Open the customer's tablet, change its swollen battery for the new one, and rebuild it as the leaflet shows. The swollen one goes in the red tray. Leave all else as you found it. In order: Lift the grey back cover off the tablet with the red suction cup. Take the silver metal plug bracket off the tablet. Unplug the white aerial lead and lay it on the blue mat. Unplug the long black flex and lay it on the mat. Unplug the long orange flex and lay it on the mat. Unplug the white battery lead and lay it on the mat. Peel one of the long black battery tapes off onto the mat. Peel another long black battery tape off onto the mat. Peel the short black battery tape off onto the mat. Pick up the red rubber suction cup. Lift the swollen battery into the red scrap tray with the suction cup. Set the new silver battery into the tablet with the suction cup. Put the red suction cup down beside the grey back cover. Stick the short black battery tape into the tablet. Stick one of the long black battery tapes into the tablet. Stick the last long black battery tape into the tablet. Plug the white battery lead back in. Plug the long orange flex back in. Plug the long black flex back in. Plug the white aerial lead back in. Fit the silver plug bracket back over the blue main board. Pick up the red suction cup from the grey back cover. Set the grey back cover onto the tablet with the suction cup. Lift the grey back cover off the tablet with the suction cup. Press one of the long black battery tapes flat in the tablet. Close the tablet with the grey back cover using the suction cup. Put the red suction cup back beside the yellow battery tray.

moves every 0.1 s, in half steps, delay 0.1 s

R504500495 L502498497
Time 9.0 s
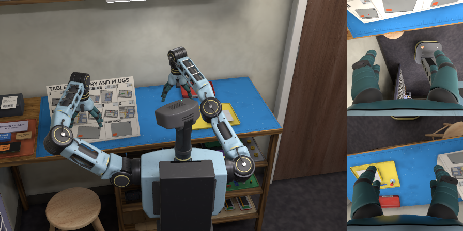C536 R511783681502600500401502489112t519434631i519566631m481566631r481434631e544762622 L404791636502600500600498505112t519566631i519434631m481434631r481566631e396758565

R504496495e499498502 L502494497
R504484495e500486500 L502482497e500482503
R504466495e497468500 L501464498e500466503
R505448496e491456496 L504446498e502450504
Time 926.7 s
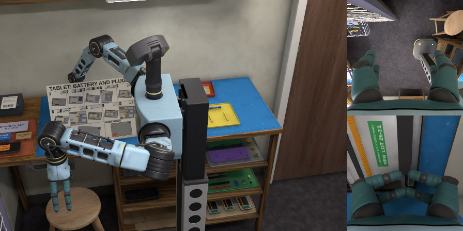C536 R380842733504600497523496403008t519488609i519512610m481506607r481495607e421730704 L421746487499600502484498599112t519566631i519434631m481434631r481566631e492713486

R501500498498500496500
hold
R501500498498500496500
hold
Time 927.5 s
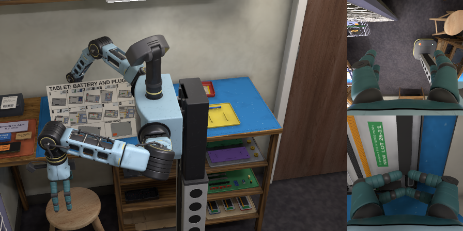C536 R380842733507600496522494403008t519488609i519512610m481506607r481495607e420732704 L421746488499600502484498599112t519566631i519434631m481434631r481566631e492713486

hold
R502500501501500498500
hold
hold
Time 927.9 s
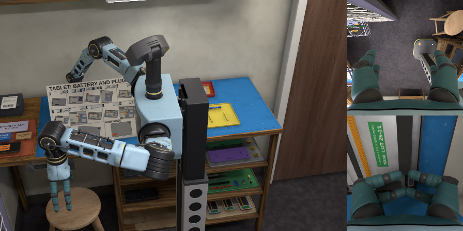C536 R380842733508600496522494403008t519488609i519512610m481506607r481495607e420732704 L421746488499600502484498599112t519566631i519434631m481434631r481566631e492713486

R500500500500498497500
R500500500501498496500
hold
R502500501502500497500
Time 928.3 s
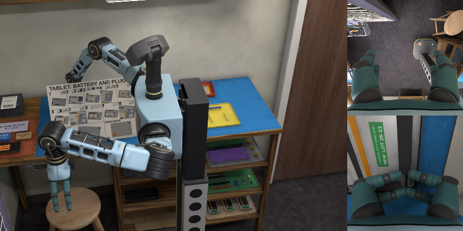C536 R380842733510599496523494403008t519488609i519512610m481506607r481495607e419732703 L421746488499600502484498599112t519566631i519434631m481434631r481566631e492713486

hold
R502500501501500496500
hold
R503500500501500496500
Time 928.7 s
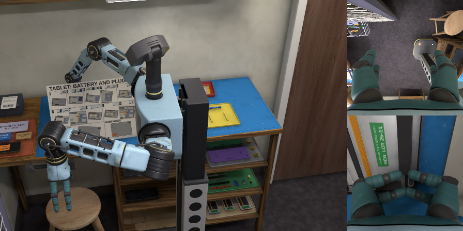C536 R380842733511599497523494403008t519488609i519512610m481506607r481495607e418733703 L421746487499600502484498599112t519566631i519434631m481434631r481566631e492712486

hold
hold
hold
hold
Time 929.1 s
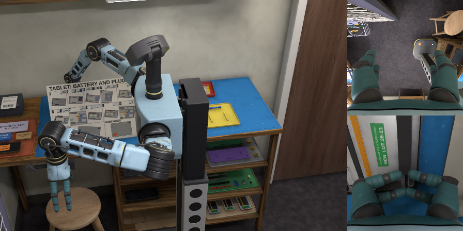C536 R380842733513599497522494403008t519488609i519512610m481505607r481495607e418733702 L421746488499600502484498599112t519566631i519434631m481434631r481566631e492713486

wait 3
R503498500
Re504502505
R503496500
Re507502510
R503494500
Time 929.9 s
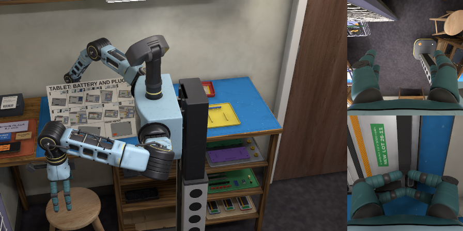C536 R380842733513599497522494403008t519488609i519512610m481506607r481495607e419733703 L421746488500600502484498599112t519566631i519434631m481434631r481566631e492713487

Re509502512
R503494500
hold
R503494500
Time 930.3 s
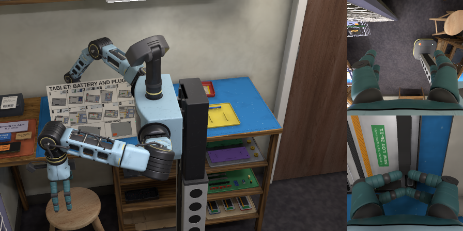C536 R381841733513599497522494403008t519488609i519512610m481506607r481495607e420732704 L421746488499600502484498599112t519566631i519434631m481434631r481566631e492713487

hold
R503494500
hold
hold
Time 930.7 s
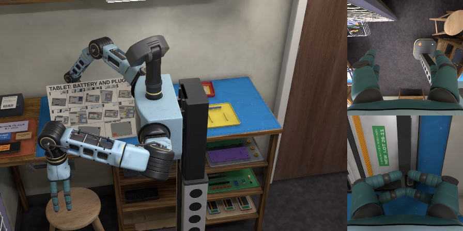C536 R381841733513599497522494403008t519488609i519512610m481506607r481495607e420732705 L421746488500600502484498599112t519566631i519434631m481434631r481566631e492713487

hold
hold
hold
hold
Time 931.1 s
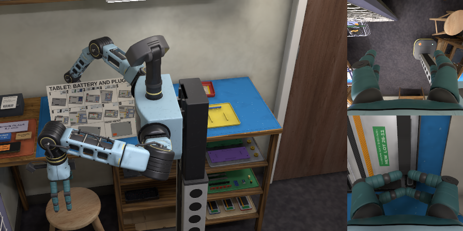C536 R381840733513599497522494403008t519488609i519512610m481506607r481495607e420732704 L421746488499600502484498599112t519566631i519434631m481434631r481566631e492713487

R503496500
R504494501
R507490500e508492506
R507486500502500501500e511488509
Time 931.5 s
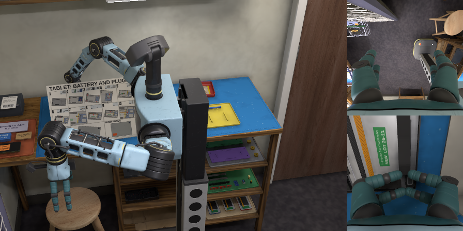C536 R381840733513599497522494403008t519488609i519512610m481506607r481495607e421731705 L421746488500600502484498599112t519566631i519434631m481434631r481566631e492713487

R509484502502500504500e514484511
R509484502e514482508
R509484502503500502500e512484507
R509486502503500502500e514484505
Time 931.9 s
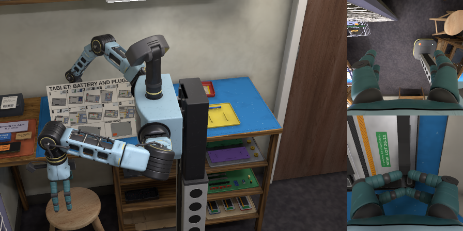C536 R382837733511599498522496403008t519488609i519512610m481506607r481495607e423728706 L421746488499600502484498599112t519566631i519434631m481434631r481566631e492712486

R509486502503500502500
R507486500502500504500
R508484499503500502500
R508486499503500502500
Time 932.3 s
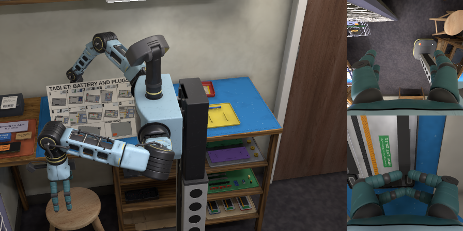C536 R383835733509600500522498403008t519488609i519512610m481506607r481495607e425725707 L421746488500600502484498599112t519566631i519434631m481434631r481566631e492713487

R507484500503500502500
R509486502503500502500
R509484502502500504500
R510486500
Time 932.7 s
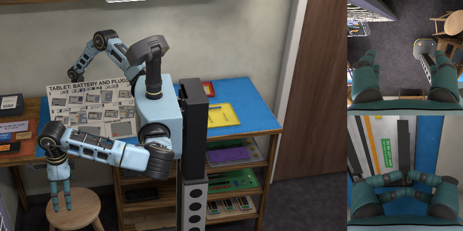C536 R384833733508600502522500403008t519488609i519512610m481506607r481495607e426722706 L421746488500600502484498599112t519566631i519434631m481434631r481566631e492713487

R510486500500500503500
R510486500500500503500
R512486501
R512486501500500503500
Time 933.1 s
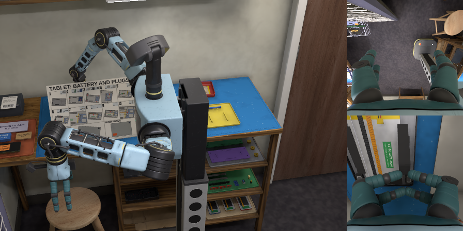C536 R385831734506600502522501403008t519488609i519512610m481506607r481495607e428720707 L421746488500600502484498599112t519566631i519434631m481434631r481566631e492713487

R512488501500500503500
R510488503499500504500
R512488501
R512486501
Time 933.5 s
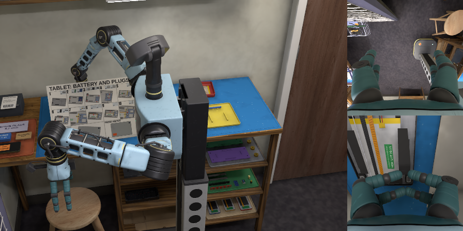C536 R387829734504600502522501403008t519488609i519512610m481506607r481495607e430717707 L421746488500600502484498599112t519566631i519434631m481434631r481566631e492713487

R512486501500500503500
R512486501
R512488501499500504500
R512486501
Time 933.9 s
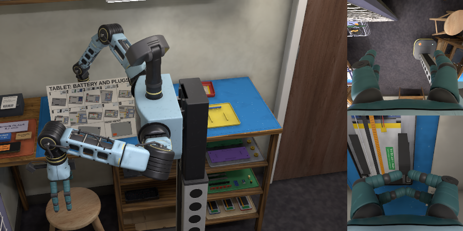C536 R388827734502600502522501403008t519488609i519512610m481506607r481495607e432715707 L421746488500600502484498599112t519566631i519434631m481434631r481566631e492713487

R512488501
R512486501499498502500
R512488501499500504500
R512488501
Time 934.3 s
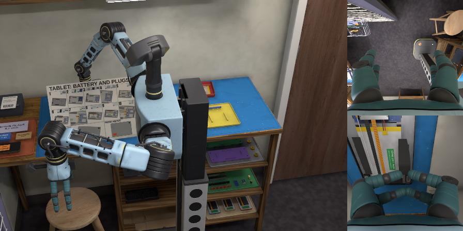C536 R390825734500600501523501403008t519488609i519512610m481506607r481495607e435713708 L421746488500600502484498599112t519566631i519434631m481434631r481566631e492713487

R512488501499500504500
R510488503
R512488501
hold
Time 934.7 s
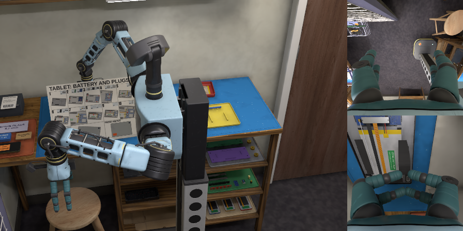C536 R391823735498600501523501403008t519488609i519512610m481506607r481495607e437711708 L421746488499600502484498599112t519566631i519434631m481434631r481566631e492713487

hold
hold
hold
hold
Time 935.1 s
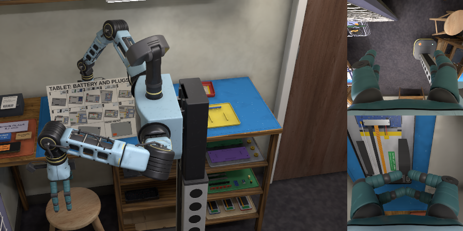C536 R392823735499600501523501403008t519488608i519512610m481506607r481495607e438711708 L421746488500600502484498599112t519566631i519434631m481434631r481566631e492713487

R502500501499500502500
R500504500496500502500
R497506500493500502500
R497508500492500501500
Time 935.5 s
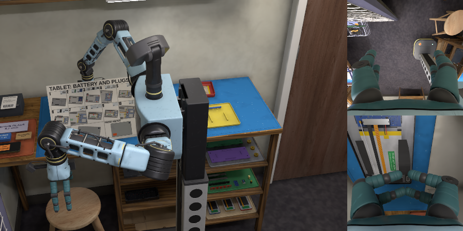C536 R392823735498600499523500403008t519488608i519512610m481506607r481495607e438712709 L421746488499600502484498599112t519566631i519434631m481434631r481566631e492713487

R496510502
R497510500496500499500
R496508499
R497508498
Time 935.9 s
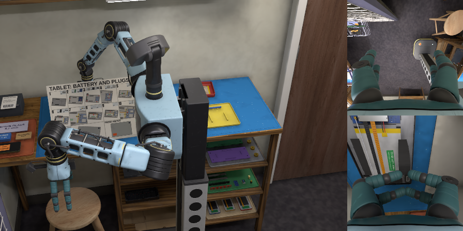C536 R391825735498600496523497403008t519488608i519512610m481506607r481495607e438714711 L421746488499600502484498599112t519566631i519434631m481434631r481566631e492713487

R497506498
R498506499
hold
hold
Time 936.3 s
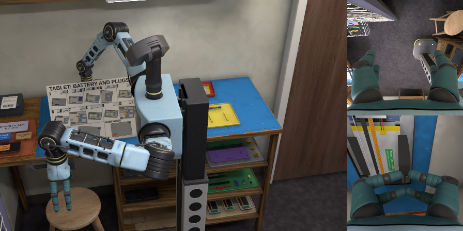C536 R390826735498600496523496403008t519488608i519512610m481506607r481495607e437715711 L421746488499600502484498599112t519566631i519434631m481434631r481566631e492713487

hold
R500498500
hold
hold
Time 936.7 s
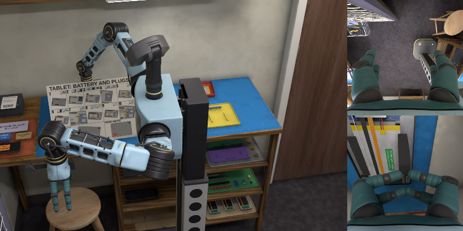C536 R390826735498600496523496403008t519488608i519512610m481506607r481495607e437715711 L421746488499600502484498599112t519566631i519434631m481434631r481566631e492713487

hold
hold
R501502498
R498502499
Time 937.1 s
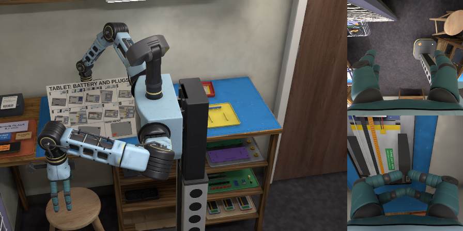C536 R390826735498600496523496403008t519488608i519512610m481506607r481495607e437716711 L421746488499600502484498599112t519566631i519434631m481434631r481566631e492713487

R497504498
R496506499
R496508499
R494508498
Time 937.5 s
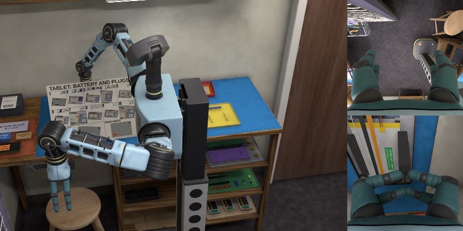C536 R389828735498600496523496403008t519488608i519512610m481506607r481495607e436717711 L421746488499600502484498599112t519566631i519434631m481434631r481566631e492713487

R494506498
R494506498
R494506498
R496508499
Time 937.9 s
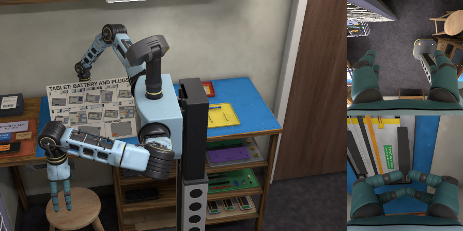C536 R387829734498600496523496403008t519488608i519512610m481506607r481495607e435718711 L421746488499600502484498599112t519566631i519434631m481434631r481566631e492713487

R496508499
R494508498
R494506498
R494508498
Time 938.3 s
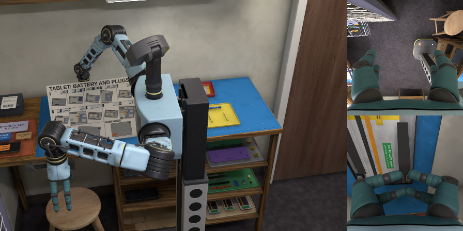C536 R386830734498600496523496403008t519488608i519512610m481506607r481495607e434719711 L421746488499600502484498599112t519566631i519434631m481434631r481566631e492713487

R495508496
R495508496
R496506499
R496506499
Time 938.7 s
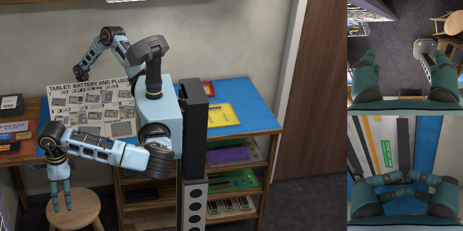C536 R385832734498600496523496403008t519488608i519512610m481506607r481495607e433721711 L421746488499600502484498599112t519566631i519434631m481434631r481566631e492713487

R496506499
R496508499
R496508499
R496508499
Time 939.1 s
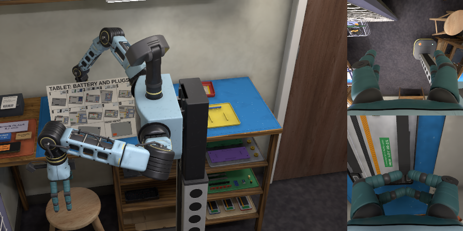C536 R384833734498600496523496403008t519488608i519512610m481506607r481495607e432722711 L421746488499600502484498599112t519566631i519434631m481434631r481566631e492713487

R497508498
R497508498
R497510498
R496508499
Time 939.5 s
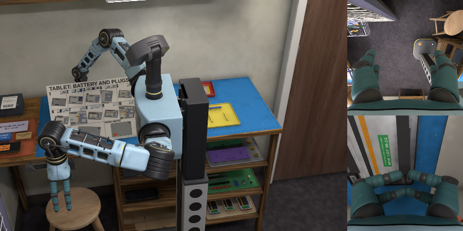C536 R383835733498600496523496403008t519488608i519512610m481506607r481495607e431724711 L421746488499600502484498599112t519566631i519434631m481434631r481566631e492713487

R497508498
R498508499
R498506499
R498506499
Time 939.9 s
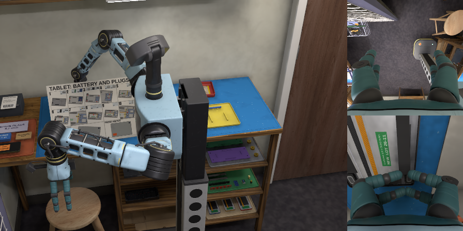C536 R382836733498600496523496403008t519488608i519512610m481506607r481495607e430725711 L421746488499600502484498599112t519566631i519434631m481434631r481566631e492713486

hold
hold
hold
hold
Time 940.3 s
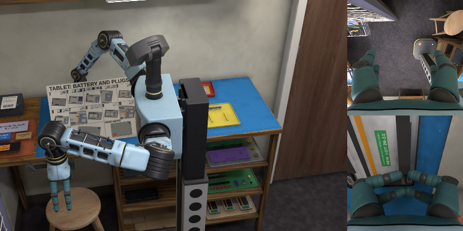C536 R382837733498600496523496403008t519488608i519512610m481506607r481495607e430726711 L421746488499600502484498599112t519566631i519434631m481434631r481566631e492713487

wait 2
R500500500
hold
R497502500
R497504500
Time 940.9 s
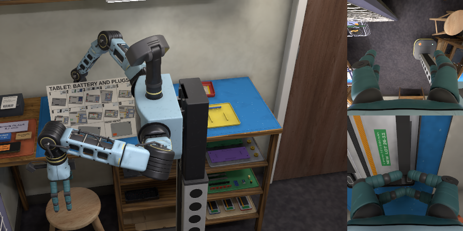C536 R382837733498600496523496403008t519488608i519512610m481506607r481495607e430726711 L421746488500600502484498599112t519566631i519434631m481434631r481566631e492713487

R497506500
hold
R498504499
R498504499
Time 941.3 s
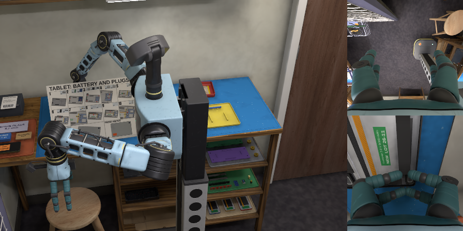C536 R381838733498600496523496403008t519488608i519512610m481506607r481495607e429727711 L421746488499600502484498599112t519566631i519434631m481434631r481566631e492713486

R500506500
R500506500
hold
hold
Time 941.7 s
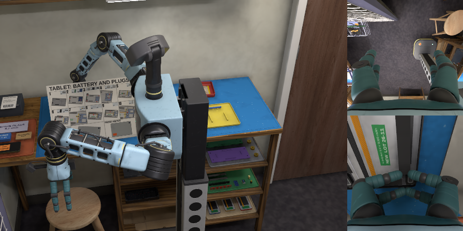C536 R380839733498600496523496403008t519488608i519512610m481506607r481495607e429728711 L421746488499600502484498599112t519566631i519434631m481434631r481566631e492713486

R501500498
hold
hold
hold
